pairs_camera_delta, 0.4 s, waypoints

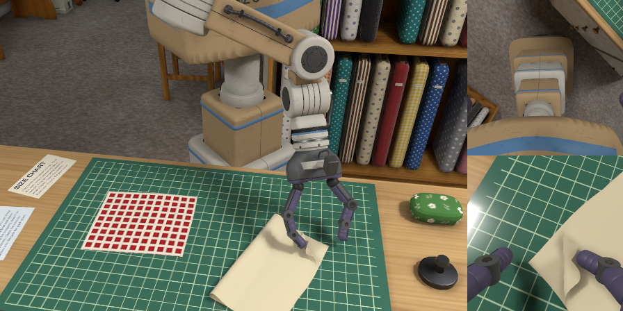R 148 136 746, 12 99 4, -98 13 -14, 56, tips 0 -37 146, 0 36 147. L 152 -343 833, 1 79 61, -81 37 -45, 126, tips 0 75 146, 0 -74 147. Camera 598, -1 -79 -61

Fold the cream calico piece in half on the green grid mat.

R: position x=+26 y=-4 z=+6 rotation rx=-0.1 ry=+0.0 rz=+0.0 grip=+1 thumb thumb_x=+0 thumb_y=-1 thumb_z=+0 index index_x=+0 index_y=+0 index_z=+0 | L: position x=+0 y=+0 z=+0 rotation rx=-0.1 ry=+0.0 rz=+0.1
